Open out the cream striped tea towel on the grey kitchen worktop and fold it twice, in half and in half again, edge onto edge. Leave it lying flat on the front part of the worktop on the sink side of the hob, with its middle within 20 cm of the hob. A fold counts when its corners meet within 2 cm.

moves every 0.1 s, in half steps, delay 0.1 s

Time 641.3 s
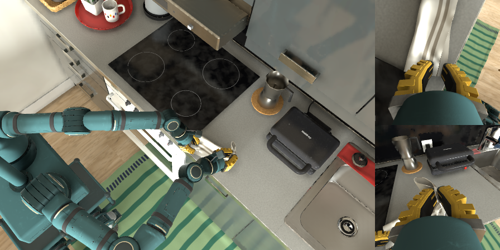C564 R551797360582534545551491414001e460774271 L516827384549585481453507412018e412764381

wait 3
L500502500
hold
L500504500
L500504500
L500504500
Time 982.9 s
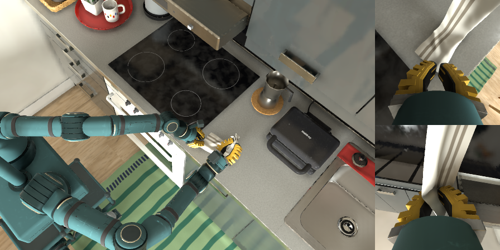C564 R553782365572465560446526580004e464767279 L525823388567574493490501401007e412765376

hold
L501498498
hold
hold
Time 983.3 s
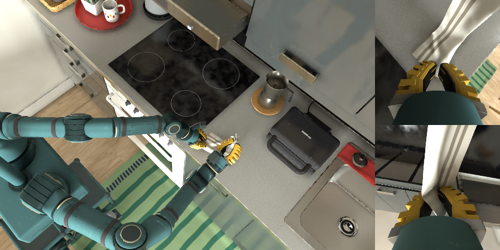C564 R553782365572465560446526580004e464767279 L527824387568573493490500401007e412768377

L500502500
L500504500
L500508500
L500508500
L500510500
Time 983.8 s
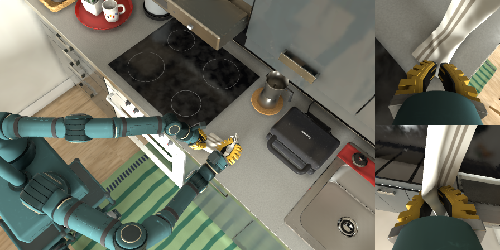C564 R553782365572465560446526580004e464767279 L527825387568573493490500401007e413769377

L500512500
L500512500
L500512500
L500510500
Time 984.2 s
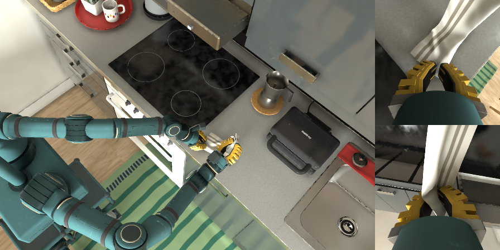C564 R553782365572465560446526580004e464767279 L527827387568573493490500401007e413770377

L502512501
L502510501500500500497
L500510500
L500500500
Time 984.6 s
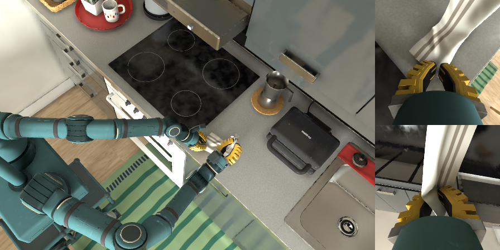C564 R553782365572465560446526580004e464767279 L527829387568573493490500401007e413772377

hold
hold
L500500500500500500507
hold
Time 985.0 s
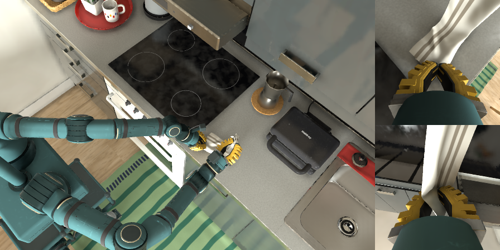C564 R553782365572465560446526580004e464767279 L527829387568573493490500401000e413771377

hold
hold
R501500498
R505500496 L500502500
R506500492
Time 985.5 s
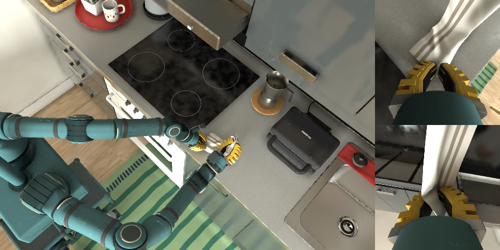C564 R553782365572465560446526580004e464767279 L527829387568573493490500401006e413771377

R509502491
R511502488 L496504500
R513504484498500499500 L494504499
R515506481498502499500 L490504497
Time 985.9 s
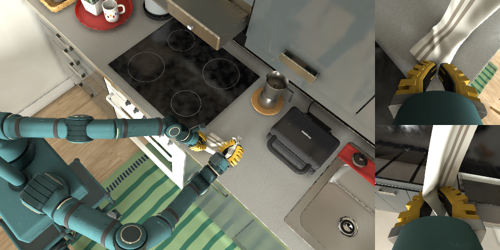C564 R555782363572465560446526580004e464768279 L527829387568573493490500401006e413771377

R516508479498502499500e499518493 L488504496499502502500
R518508480498502499500e497522489 L487504495
R517508477498502499500e497522489 L487504495
R515508481498502499500 L485504494
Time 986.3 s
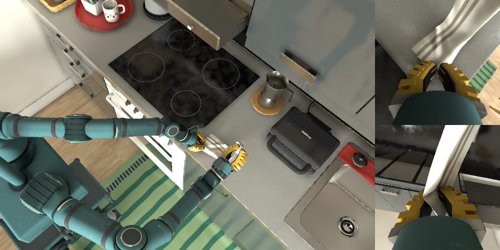C564 R558784359573466559447528580004e464771277 L525829386568573492489500401006e412768376

R518508480498502499500 L485504494
R518508480496502498500 L486504497
R519508478 L486504497
R515508481 L486504497
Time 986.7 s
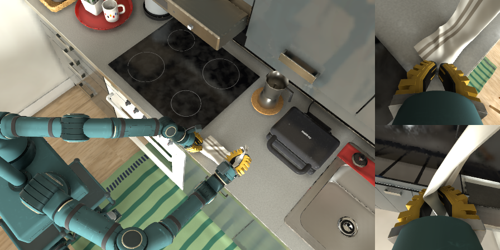C564 R561785355573466559449530581004e464773277 L522829385568573492489500401006e411764375

R514508483498502499500 L487504495
R510506485 L490504497
R508504489 L492504498
hold
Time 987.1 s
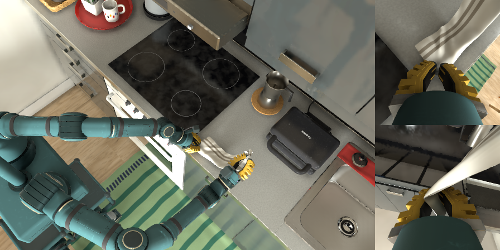C564 R564787351573466559450531581004e464775276 L520829385568573492489500401006e410761374

hold
L498504499
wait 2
R496504503498500499500
R492510507498498499500
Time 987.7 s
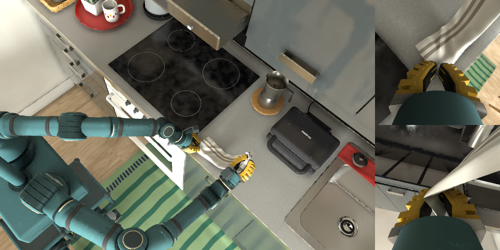C564 R565787351573466559450531581004e464775276 L520829385568573492489500401006e410760374

R487518511496496498500
R484522517497494496500e501504503 L498502499
R486520513497496496500 L497496501
R491512509496498498500 L496492503500500500540
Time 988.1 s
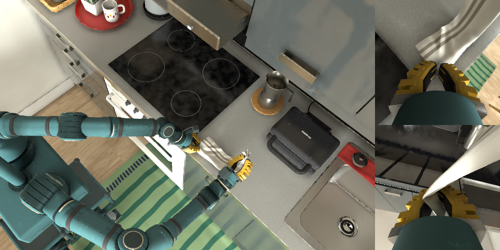C564 R562790353572466561448533579004e464776277 L520829385568573492489500401006e410760374

R494506503 L495484504500500500540
L493480505500504500540
L487476511499510497540
L479476518499514497540
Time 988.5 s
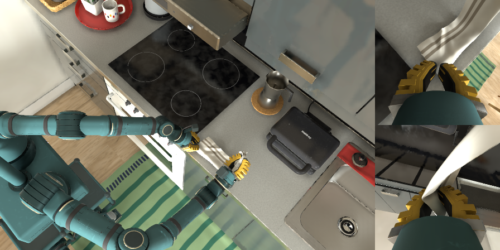C564 R561792354571466562448535578004e464776277 L519826385568573492488500401012e410757374

L473470522499518497540
R500500500 L471472521499522497500
L472472519499522497500
L473474520499522497500
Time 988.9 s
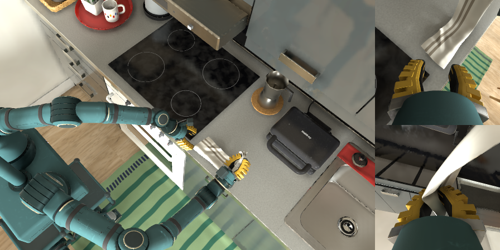C564 R561792354571466562448535578004e464776277 L514821389568572483476500403049e407747383

L479480514498516499500
L485486510498512499500
L494494503500506500500
hold
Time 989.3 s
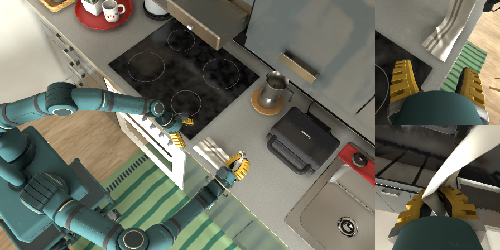C564 R561792354571466562448535578004e464776277 L509816392566570475464500407076e404741391

hold
hold
hold
L499502502e499500511
R500500500 Le497498526
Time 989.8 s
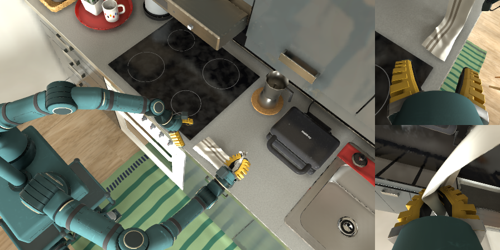C564 R561792354571466562448535578004e464776277 L509816392566570474464500407076e404741391

Le497498535
Le497498535
Le496500532
L503500499500500500509e498504529
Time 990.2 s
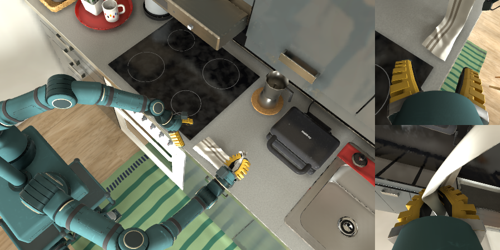C564 R561792354571466562448535578004e464776277 L509816393566570474464500407076e403741397

L506502497500502500500e503510520
L512506495498504499500e507516508
L519512490498506499500e513528500
L527516487497508496500e519538499
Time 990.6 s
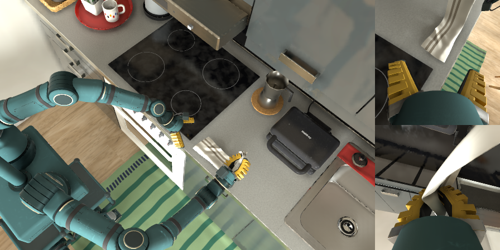C564 R561792354571466562448535578004e464776277 L511817392566570473462500407085e404742401

L534516484497510496500e522548496
L534516484497512496500
L535518482498512495500
L535518485498512495500
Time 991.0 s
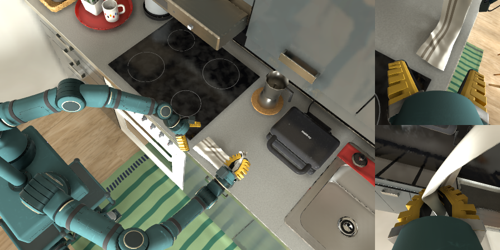C564 R561792354571466562448535578004e464776277 L517820389565568467455499411085e408752400

L535518485497512496500
L535520485497512496500
L535518485498510495500
L533516486498510495500
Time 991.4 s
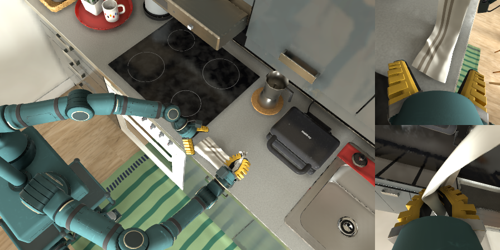C564 R561792354571466562448535578004e464776277 L524824386564566460448499415085e412766398

L523512487497508496500
L513510489e499600490
L505502496499502497500e499556497
L500502496e501524498
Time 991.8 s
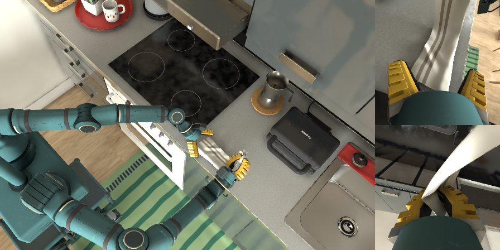C564 R561792354571466562448535578004e464776277 L528827383563565457444500417085e414787396

L500498500e502504501
hold
hold
hold
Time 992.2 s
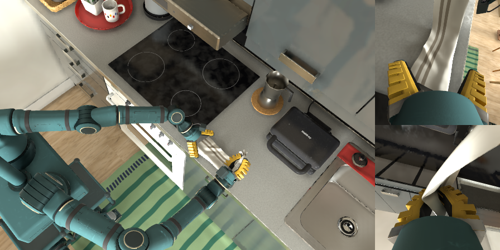C564 R561792354571466562448535578004e464776277 L528827383563564457444500417085e414790396

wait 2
L500500500500500500483
L502500501500498500500
hold
L504498502500496500500e500476500
L503498504500494500500
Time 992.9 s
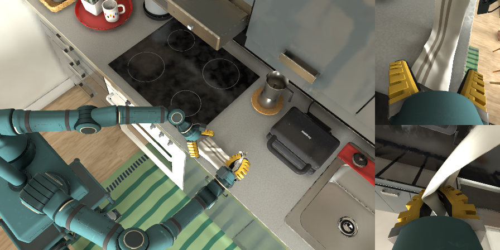C564 R561792354571466562448535578004e464776277 L529827383564564457444500417077e414790396

L500496500500494500500
L498496499500494500500
L498498499500494500500
L499502502
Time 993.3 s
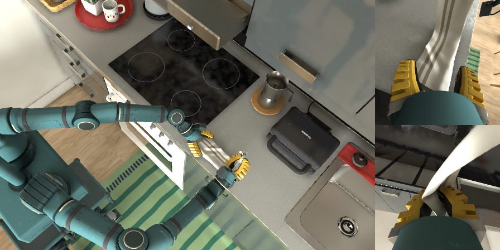C564 R561792354571466562448535578004e464776277 L529826383565564460448500415069e414781396

L499506502
L502508501500498500500
L502506501
L500504500
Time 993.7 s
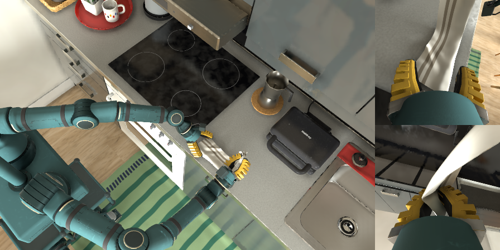C564 R561792354571466562448535578004e464776277 L529827384566564461449500414069e414779396

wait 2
L500500500
hold
L500500500500500500503
hold
L500502500
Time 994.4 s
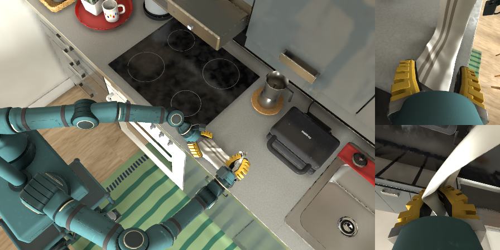C564 R561792354571466562448535578004e464776277 L529828384566564461450500414069e414779396

L502504501
hold
hold
L502500501
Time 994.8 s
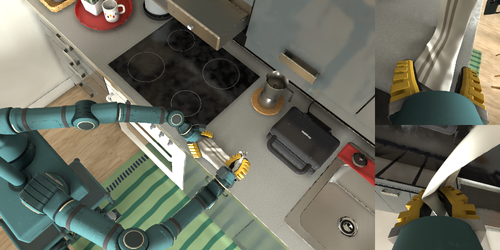C564 R561792354571466562448535578004e464776277 L529828384566564461450500414073e414781396

hold
L500502500
hold
hold
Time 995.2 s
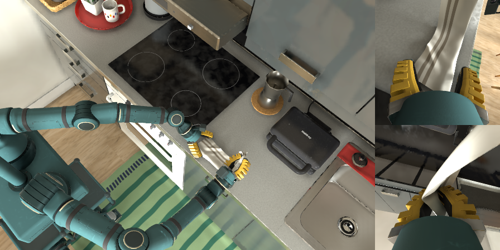C564 R561792354571466562448535578004e464776277 L529828384566564461450500413073e414782396

L500500500
L500502500
L500506500
L500508500
L499508502
L500506500
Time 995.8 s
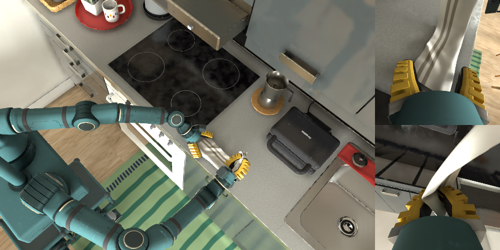C564 R561792354571466562448535578004e464776277 L529829384566564461450500414073e414782396

L500500500
hold
hold
hold
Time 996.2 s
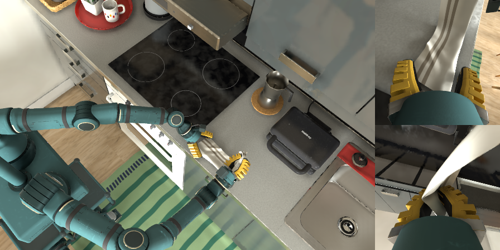C564 R561792354571466562448535578004e464776277 L529829384566564461450500414073e414782396

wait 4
L500502500502500501495
hold
L497502501502500501491
L497502501499500502500
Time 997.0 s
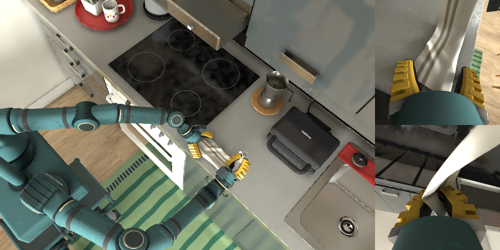C564 R561792354571466562448535578004e464776277 L529829384566564462450501414071e414783396

L496502500499500502494
L496502503
L496502503499500502494
hold
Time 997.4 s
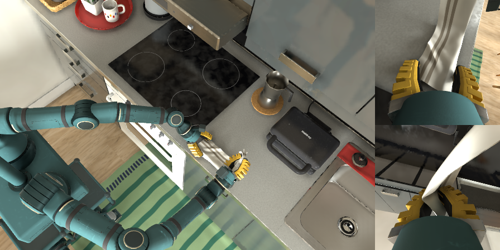C564 R561792354571466562448535578004e464776277 L528829384566565462450501414061e414780396

L496504503
hold
hold
L500502500498500499496
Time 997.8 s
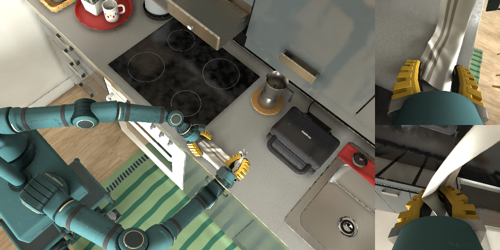C564 R561792354571466562448535578004e464776277 L528829385566565462450501414057e414779397

L500502500498500499509
hold
L500504500499500502500
hold
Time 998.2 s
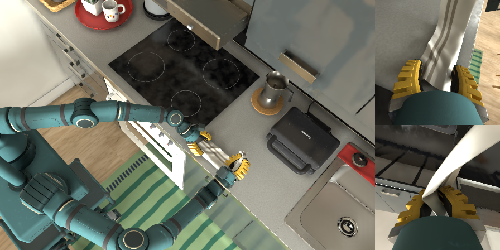C564 R561792354571466562448535578004e464776277 L528829385567564462450501414054e414778397

hold
hold
hold
L497502501499500502494
hold
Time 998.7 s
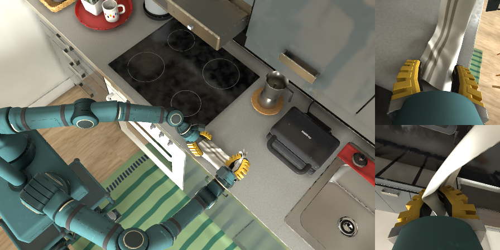C564 R561792354571466562448535578004e464776277 L528829385566565462450501414057e414779397

hold
hold
hold
hold
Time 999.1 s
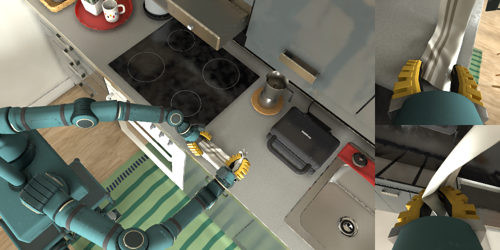C564 R561792354571466562448535578004e464776277 L528829385566565462450500414053e414778397

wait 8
L500500500
L500498500
L500494500
L500490500
L497486501
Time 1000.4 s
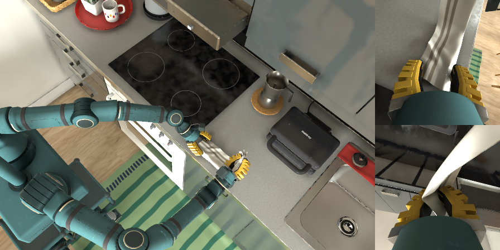C564 R561792354571466562448535578004e464776277 L528828385566565462450500414053e414778397

L495486502500498500500
L491480504502496501500
L486476506501492503500
L486482504501494503500
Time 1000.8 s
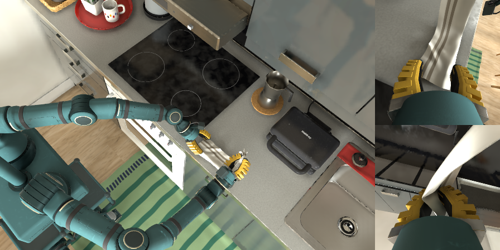C564 R561792354571466562448535578004e464776277 L527825385566565463451500413053e413772397

hold
hold
hold
hold
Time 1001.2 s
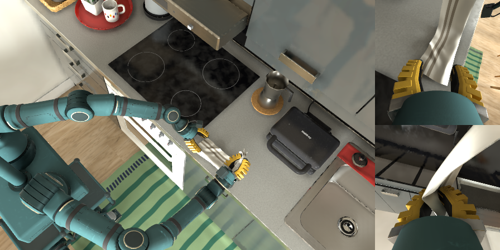C564 R561792354571466562448535578004e464776277 L525823386566566465453500412053e412766398

L497498505500500500487
L496496512498498499500
L493492521499498497500
L491490529499498497500
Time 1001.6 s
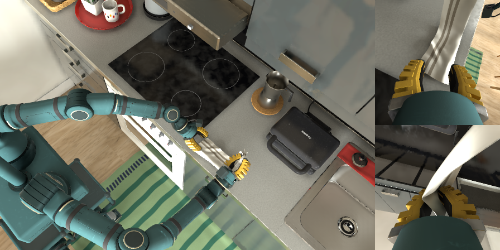C564 R561792354571466562448535578004e464776277 L525823387567565465454499411042e412765398

L489488533499498497500
L489492533497496496500
L491492525
L495494518499498497500
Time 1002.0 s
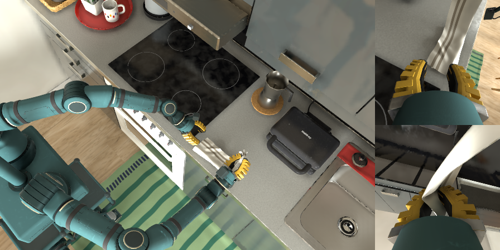C564 R561792354571466562448535578004e464776277 L522821393569563466456500410041e410760403

L499496506
L499500502
hold
hold
L504502497500502500489
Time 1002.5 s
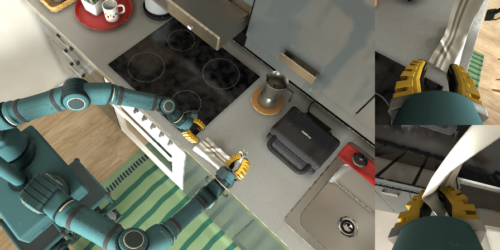C564 R561792354571466562448535578004e464776277 L522820395570563466456500410041e409759406

L509504496
L516508491500502500500
L520510488498504499500
L521512482498506499500
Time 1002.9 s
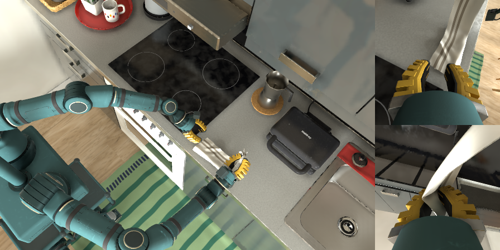C564 R561792354571466562448535578004e464776277 L524821394569563465455500411032e410762404

L524512485499504497500
L521512486499504497500
L516516488
L511516492
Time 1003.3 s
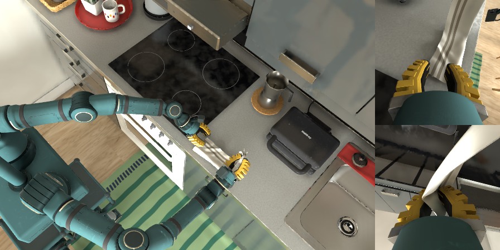C564 R561792354571466562448535578004e464776277 L528824391569562462451500413032e413774401

L508516493
L505512496
L503508495
hold
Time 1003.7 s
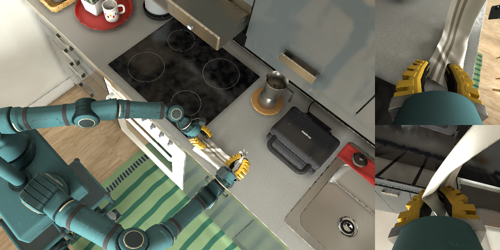C564 R561792354571466562448535578004e464776277 L530827389569562462452500413032e413782399

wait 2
L500500500500500500495
hold
L500502500
hold
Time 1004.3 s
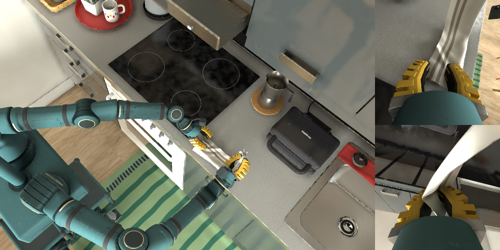C564 R561792354571466562448535578004e464776277 L530827389569562462452500413029e414783399

hold
hold
hold
L500502500
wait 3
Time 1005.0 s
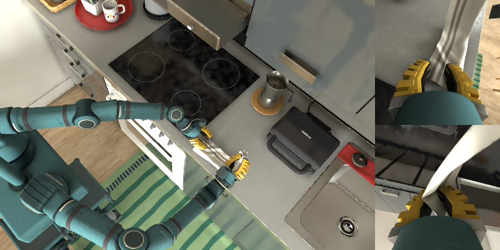C564 R561792354571466562448535578004e464776277 L530827389569562462452500413029e414783399

hold
L500504500
L500506500
L500508500
L500506500
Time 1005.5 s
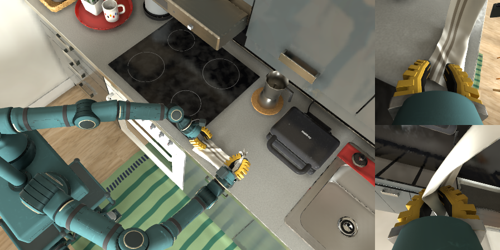C564 R561792354571466562448535578004e464776277 L530828389569562462452500413029e414784399

L500508500
L500508500
L500500500
hold
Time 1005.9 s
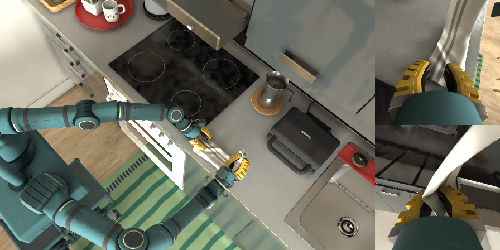C564 R561792354571466562448535578004e464776277 L530829389569561462452500412029e414785399

hold
hold
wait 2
L500502500
L500502500500502500493
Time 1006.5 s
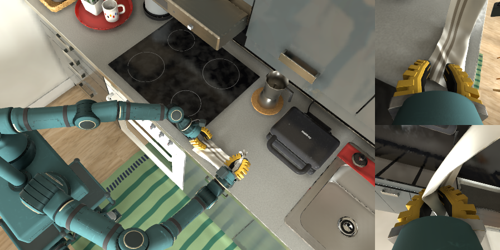C564 R561792354571466562448535578004e464776277 L530828389569562462452500413028e414785399

hold
L500504500
L500504500503500499504
L500504500503500499490
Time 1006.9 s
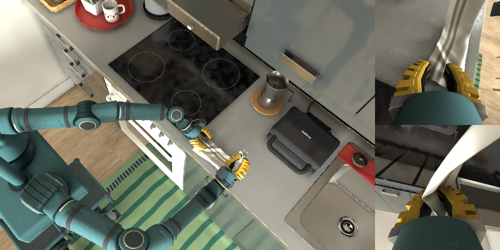C564 R561792354571466562448535578004e464776277 L530829389569561461451500413027e413786399

L500504500500500500500
hold
hold
L500504500502500501493
